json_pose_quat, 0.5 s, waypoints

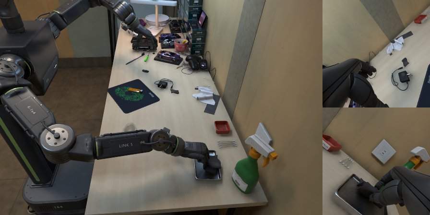R 727 -388 37, 44 -4 -90, 89 -9 45, 0, tips 11 36 105, 14 51 106, 6 37 55, -8 35 49, -18 34 45. L 538 182 206, 0 0 -100, -100 0 0, 81, tips 13 10 103, 18 -89 104, 3 -90 105, -11 -90 102, -24 -88 86. Camera 538 -867 696, 6 76 -64, 100 -7 0
{"right": {"position": [0.727, -0.388, 0.037], "rotation": [0.168, 0.723, 0.651, 0.155], "gripper": 0.000, "thumb": [0.011, 0.036, 0.105], "index": [0.014, 0.051, 0.106], "middle": [0.006, 0.037, 0.055], "ring": [-0.008, 0.035, 0.049], "little": [-0.018, 0.034, 0.045]}, "left": {"position": [0.538, 0.182, 0.206], "rotation": [0.001, 0.707, -0.707, -0.001], "gripper": 0.081, "thumb": [0.013, 0.010, 0.103], "index": [0.018, -0.089, 0.104], "middle": [0.003, -0.090, 0.105], "ring": [-0.011, -0.090, 0.102], "little": [-0.024, -0.088, 0.086]}}

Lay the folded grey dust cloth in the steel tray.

{"right": {"position": [0.716, -0.386, 0.025], "rotation": [0.116, 0.734, 0.661, 0.107], "thumb": [0.013, 0.043, 0.102], "index": [0.015, 0.042, 0.103], "middle": [0.006, 0.037, 0.056], "ring": [-0.009, 0.035, 0.050], "little": [-0.018, 0.034, 0.046]}, "left": {"rotation": [0.000, 0.707, -0.707, 0.000]}}
